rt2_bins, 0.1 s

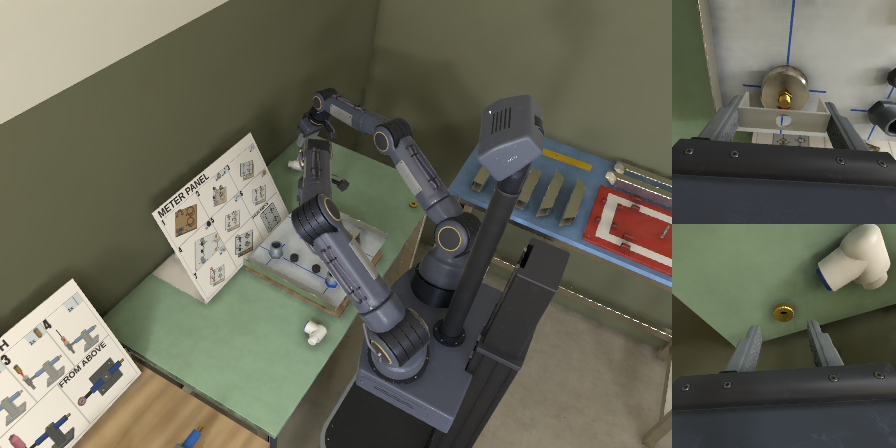R 709 -460 60, 34 -10 -93, 30 95 0, 50. L 476 -99 119, 0 1 -100, 0 100 1, 85. Base. Camera -79 997 1296, 28 -65 -70, -87 -48 10

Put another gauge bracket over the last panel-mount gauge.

0 128 128 128 128 128 128 140 128 128 127 128 128 128 82 128 128 128
